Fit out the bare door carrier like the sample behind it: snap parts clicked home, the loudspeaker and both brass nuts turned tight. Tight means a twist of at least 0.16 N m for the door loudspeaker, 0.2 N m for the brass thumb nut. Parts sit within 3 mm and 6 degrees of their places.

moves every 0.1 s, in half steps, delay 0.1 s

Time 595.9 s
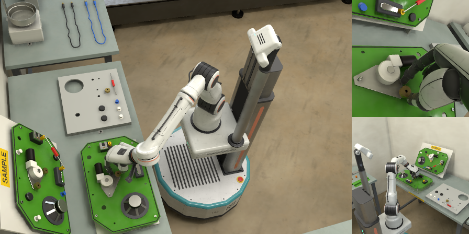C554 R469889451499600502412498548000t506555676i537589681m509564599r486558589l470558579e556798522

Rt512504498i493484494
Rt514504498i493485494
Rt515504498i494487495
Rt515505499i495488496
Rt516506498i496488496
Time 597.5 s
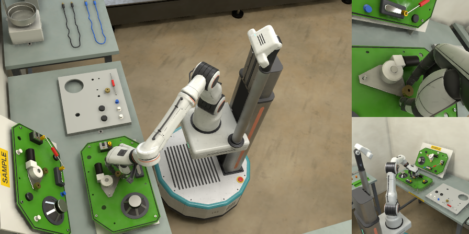C554 R469888449499600500411499546016t521540677i522591678m509564599r486558589l470558579e557798523

hold
R502490502t500497500i499503499m499500503r499500503l500498504
R501464504t500496500i499504499m500500501r499500502
R498440514500502500500t500497500i499503500l501500501
R493434543t501497500i500504500
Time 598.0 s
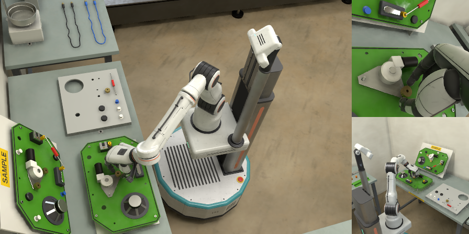C554 R469885450499600500411499546018t521538677i522594678m509562605r486557593l469555584e557797523

R486442571500504500500
R480462592500506500500i500502500
R479482602500506500500
R480494604500506500500
R480496606502506500500
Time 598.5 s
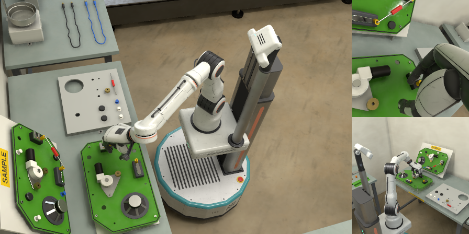C554 R465873469499600500413500549023t522536677i522597678m509562605r486557594l470555585e562792536

R480498604502506500500
R480498604502506500500
R479498602502506500500
R478500604502508500500
R479498602502508500500
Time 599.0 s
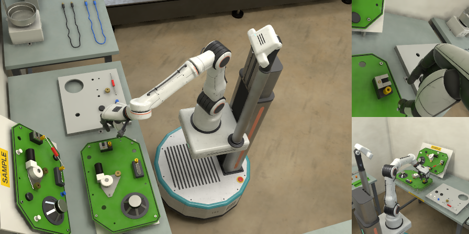C554 R459873497500600499416500554023t522536677i522597678m509562605r486557594l470555585e569790548

R479496602502508500500
R481496602502506500500
R482498605504506503500
R482500605504508503500
R481500602502508500500
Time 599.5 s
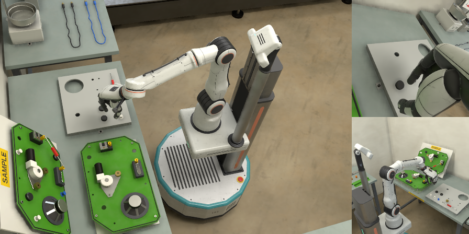C554 R453873528500600500419500559023t522535677i522597678m509562605r486557594l470555585e576789554

R479500602502506500500
R479498602502506502500
R479498602502508502500
R479500602
R479510602504506501500
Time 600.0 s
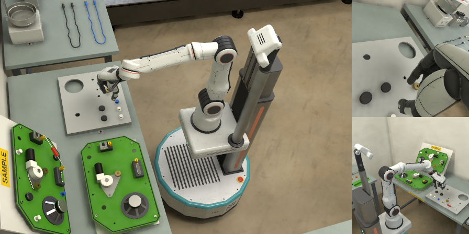C554 R447873556500600499423501564023t522535677i522597678m509562605r486557594l470555585e576789555

R482522596504506501500
R484542581502506502500
R491554555502504502500
R495554528
R499540508504502503500
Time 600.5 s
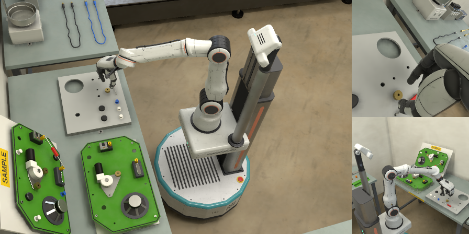C554 R443881576501600499425501567023t522535677i522597678m509562605r486557594l470555585e570789555

R500520498
hold
hold
hold
R500514500
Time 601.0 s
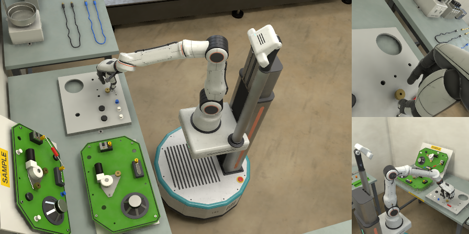C554 R443887577500600501426499567023t522535677i522597678m509562605r486557594l470555585e569789555

R498528500
R500532500
R500528500
R502522500
R500514500
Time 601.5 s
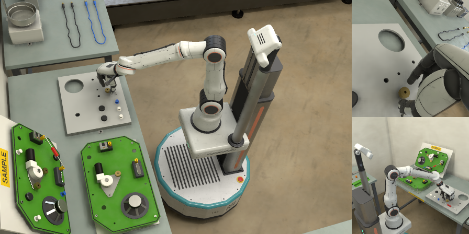C554 R443894577500600501426500567023t522535677i522597678m509562605r486557594l470555585e566790555

R502506500
hold
hold
hold
R500500500t500503500i500498500
Rt500505500i500496500
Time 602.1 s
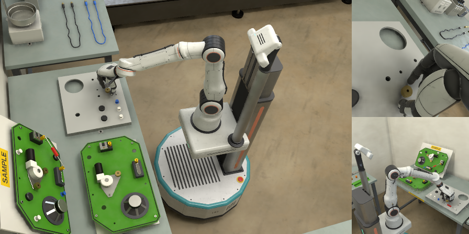C554 R443895577500600501426499567022t522536677i522597678m509562605r486557594l470555585e565790555

Rt500505500
Rt499504500i499496500
R502500500t499504500i499496500
Rt500504500i500495500
Rt500504500i500495500
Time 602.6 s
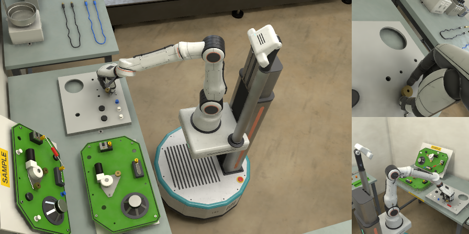C554 R443896577500600501426499567012t521543677i522591678m509562605r486557594l470555585e565790555

Rt500504500i500495500
Rt500502499i500497499
Rt501508497i501492497m500500497r500500497l500501498
Rt501513496i502487496m500500495r500500496l501500496
Rt501515496i502486496r500500496l501501496
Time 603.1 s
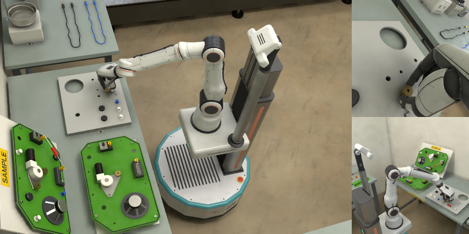C554 R443896577500600501426499567009t521545676i522588678m509562602r486557591l470556582e565790555

Rm500500495r500500496l501501496
Rt502514496m500500496r500500496l501501496
R500496500m500500496r500501496
R500482500m500500496r500501496l500501497
R502464500
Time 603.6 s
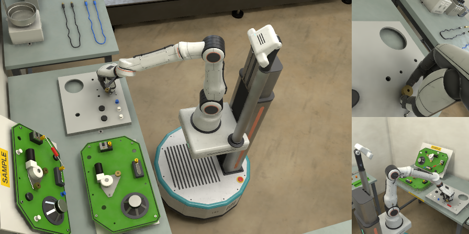C554 R442895577500600501426499567008t521545676i522588678m509562596r486558586l470557577e565790555

R502446498500498500500m500500496r500501496l500501497
R503436492500492500500m500500496r500501496l500501497
R506428466500486498500
R508426439500480498500m500501497r499502498l500501498
R511442413498476500500
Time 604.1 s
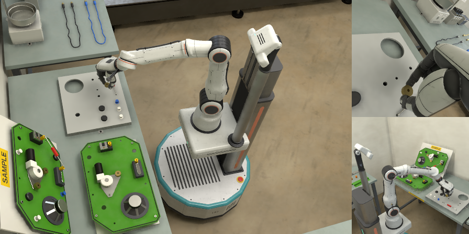C554 R443879572500600501421499562008t521545676i522588678m509562591r486559580l469559573e572789555

R513468399498474500500
R512488391498474500500
R512496391498474498500
R515500389498472498500
R517500389496470499500
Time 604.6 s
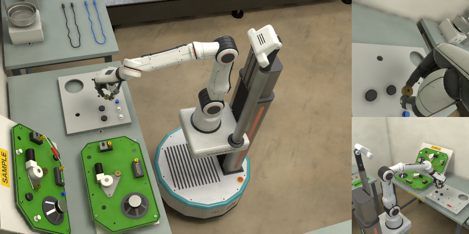C554 R446873544500600502409499541009t521545676i522588678m509563589r485560580l469559572e578789555

R519500390496470499500
R519500390496468499500
R515502389496468499500
R513500389496468499500
R515500389496470499500
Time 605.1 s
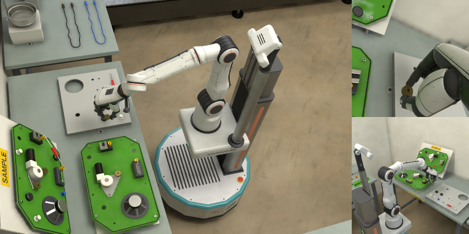C554 R451873513499600502401499513009t521545676i522588678m509563589r485560580l469559572e578789555

R517498387496468499500
R517498387496468499500
R516500391498468500500
R517500389496468499500t503514496m500501500r500501499
R516500391496470499500
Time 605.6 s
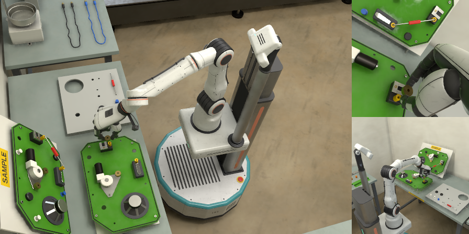C554 R455873480500600501402500480009t521545676i522588678m509564589r485560579l469559572e570790549

R514500393496472499500
R514500391496472499500
R516500391496472499500
R516500391496472499500
R517504389496474499500
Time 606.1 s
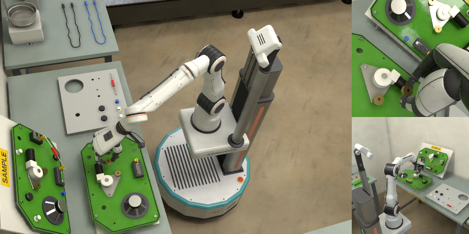C554 R459873450500600501411501455009t522545676i522588678m510564589r486561579l469559572e561792539

R516510391496476499500
R515520399496478501500
R512532415496482501500
R509540449496488499500
R503542480496494499500
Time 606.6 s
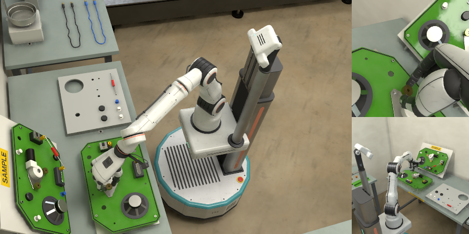C554 R463878426500600501420501440009t522546676i522588678m510564589r486561579l469559572e554797528

R500526498
hold
hold
hold
hold
R501500504
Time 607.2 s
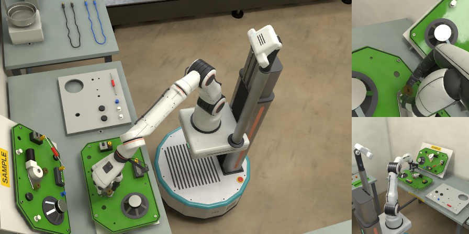C554 R463883425500600500421500439009t522546676i522588678m510564589r486561579l469559572e552798526

R501504506
R501506504
R502506502
R502506502500500502500
R502506502
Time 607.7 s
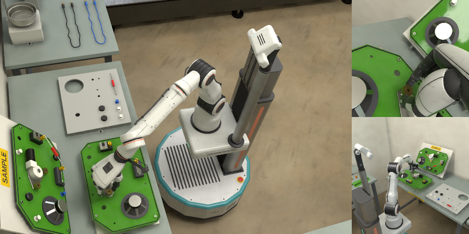C554 R463885426500600500421500439009t522546676i522588678m510564589r486561579l469559572e552798526

R502506502
R500506502
R500506502
R502504502
R502502502
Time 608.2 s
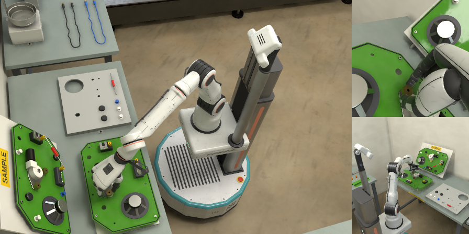C554 R463887426499600500421500439009t522546676i522588678m510564589r486561579l469559572e552798526

hold
hold
Rt501506498i501495498m500500502r500499501l500500501
Rt500496500i500504500m500500503r500499503l500499502
Rt498496500i502504500m500499504r500499503l501499503
Rt492498500i507502500m500499504r500500503l501499503
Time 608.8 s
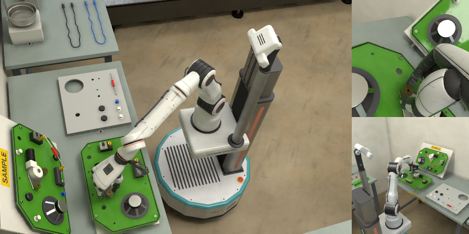C554 R463888426499600500421499439012t521543676i522590678m510564591r486560581l468559573e552798526

Rt486503500i514497500r500500503
Rt484507500i515493500m500500502l501500502
Rt489509500i510492500m500500502r500499502
Rt498510500i502491499l500500502
Rt506511499i496489498m500500502r500500501
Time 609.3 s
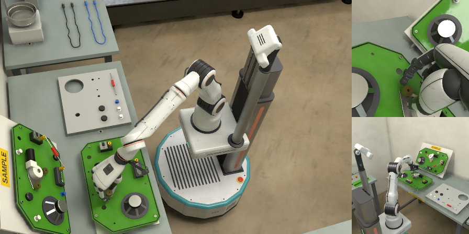C554 R463888425499600500421499439000t503551676i540582677m510563596r486559585l469558577e552798525

Rt510512498i494488497r500500501
Rt510507500i495492498
Rt510506499i495493497r500500501
Rt511506499i494493497m500500501
Rt512507497i494493496
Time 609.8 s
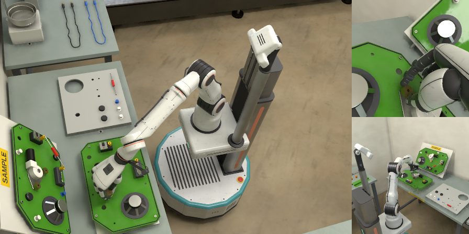C554 R463888425499600500421499439000t507552677i536581678m510563597r486559587l469558578e552798526

Rt513508497i494492496l501499501
Rt513509497i493491496
Rt513510497i493491497
Rt512512496i494489496
Rt510513496
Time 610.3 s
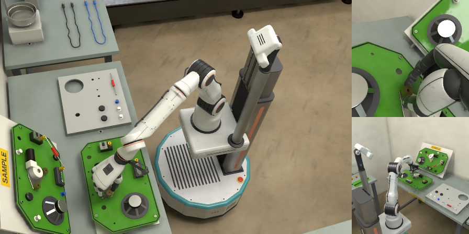C554 R462888426499600500421499439008t518545677i524587678m510563598r486559587l469557579e552798526

Rt504499499i498501499r500500501
Rt501496500i499504500
Ri500504500
Rt495498500i505502500
Rt488502500i512499500
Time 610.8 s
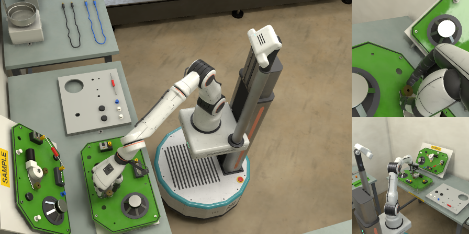C554 R463888425499600500421499439014t521542676i522591678m510563598r486559588l469557579e552798526

Rt484506500i516494500
Rt486509500i513492500
Rt494509499i505492499
Rt504511499i498490498
Rt509512498i494488497
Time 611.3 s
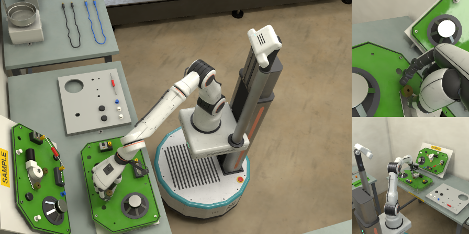C554 R463888425499600500421499439000t503551676i540582677m510563598r486559588l469557579e552798525

Rt511507500i495491498
Rt510507499i495492497
Rt511506499i495493497
Rt512507498i494493497
Rt513507498i493493497
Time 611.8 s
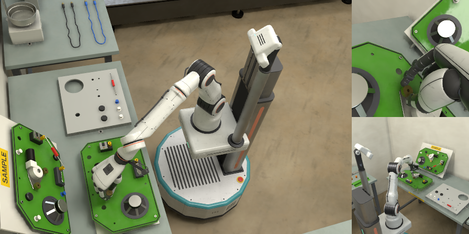C554 R463888425499600500421499439000t507551676i536582678m510563598r486559588l469557579e552798526

Rt513508497i492492496
Rt513510497i493491496
Rt512511496i494489496
Rt510513496
Rt504500500i497501500
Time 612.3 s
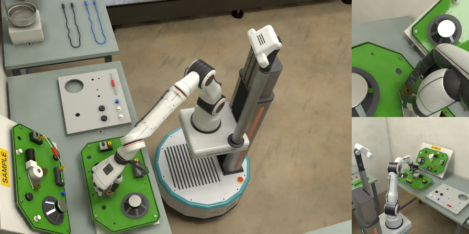C554 R462888426499600500421499439008t519545676i524587678m510563598r486559588l469557579e552798526

Rt502497500i499503500
Rt501496500i500505500
Rt498497499i503503499
Rt490500500i508500500
Rt484505500i514496500
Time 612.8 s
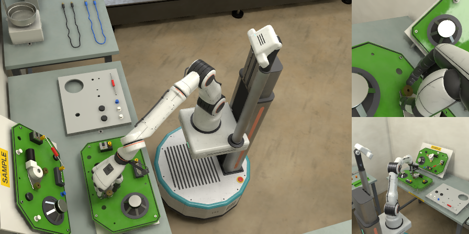C554 R463888425499600500421499439015t518541676i526592678m510563598r486559588l469557579e552798526

Rt484508500i515492500
Rt491509499i509492499
Rt500510499i500491499
Rt507511499i494489498
Rt510511498i494488497
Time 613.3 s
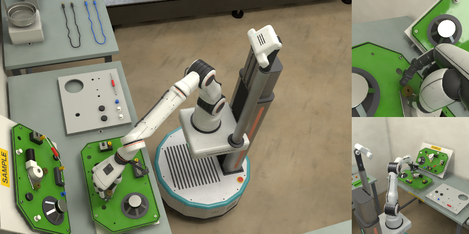C554 R463888425499600500421499439000t504552676i539581677m510563598r486559588l469557579e552798525

Rt510507499i495492497
Rt511506499
Rt512506499i494493497
Rt512507498i493492497
Rt513508497i493492496
